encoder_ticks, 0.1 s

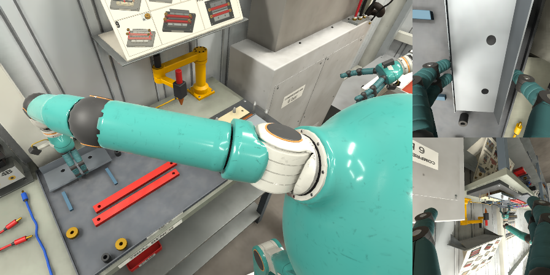R joints 13 59 27 119 110 -80 -138, 398 -284 151, 26 79 -56, -95 31 0, 126, tips 0 -75 146, 12 74 147, -12 74 147. L joints 97 91 -116 48 -48 66 -11, 436 698 34, -1 0 -100, 93 38 -1, 87, tips 0 53 146, 12 -52 147, -12 -51 147. Torso joints 413. Base. Camera -146 431 683, 64 -20 -74, -29 -96 0
2200,2714,2358,3407,3305,1136,483,126,0,-75,146,12,74,147,-12,74,147,3148,3086,727,2597,1501,2800,1921,87,0,53,146,12,-52,147,-12,-51,147,413,0,0,2048

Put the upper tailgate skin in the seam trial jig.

2200,2714,2359,3407,3305,1136,483,126,0,-75,146,12,74,147,-12,74,147,3149,3092,726,2611,1498,2790,1926,94,0,56,145,12,-55,147,-12,-55,146,413,0,0,2048
